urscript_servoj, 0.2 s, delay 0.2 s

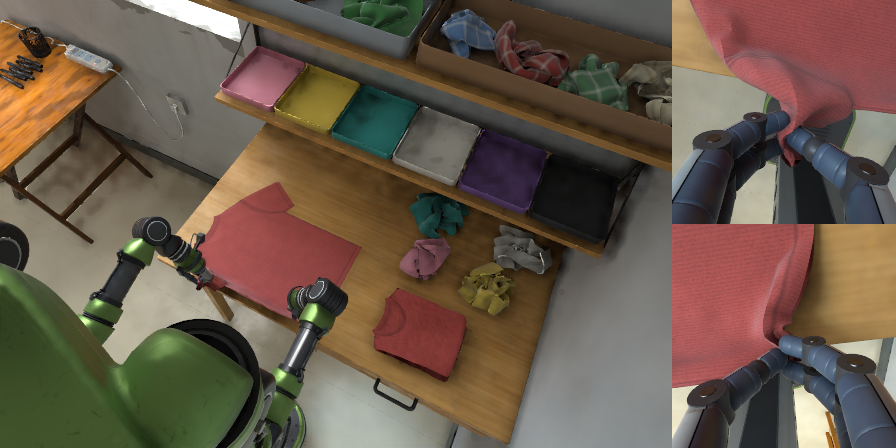R joints -2 -10 101 40 -92 97, 382 -138 821, -8 0 -100, -4 -100 0, 0, tips 0 -6 145, 12 5 146, -12 5 146. L joints 7 -19 116 40 -96 93, 338 180 859, -1 0 -100, 10 -100 0, 0, tips 0 10 144, 12 -4 146, -12 -3 146. Torso joints 707. Base. Camera 79 -384 2017, 45 22 -86, 46 -89 1
servoj([-0.0379, -0.1715, 1.7655, 0.7006, -1.5995, 1.6909]) # right
rq_move(255) # right
set_thumb([0.000, -0.006, 0.145]) # right
set_index([0.012, 0.005, 0.146]) # right
set_middle([-0.012, 0.005, 0.146]) # right
servoj([0.1177, -0.3403, 2.0182, 0.7048, -1.6739, 1.6318]) # left
rq_move(255) # left
set_thumb([0.000, 0.010, 0.144]) # left
set_index([0.012, -0.004, 0.146]) # left
set_middle([-0.012, -0.003, 0.146]) # left
set_torso([0.707])
set_base([0.000, 0.000, 0.0000])

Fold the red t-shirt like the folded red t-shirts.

servoj([-0.0305, -0.0183, 1.5980, 0.7166, -1.7401, 1.8049]) # right
set_thumb([0.000, 0.024, 0.125]) # right
set_index([0.012, -0.018, 0.133]) # right
set_middle([-0.012, -0.018, 0.133]) # right
servoj([0.0884, -0.1205, 1.8417, 0.7120, -1.8290, 1.7897]) # left
set_thumb([0.000, -0.019, 0.127]) # left
set_index([0.012, 0.018, 0.133]) # left
set_middle([-0.012, 0.020, 0.133]) # left
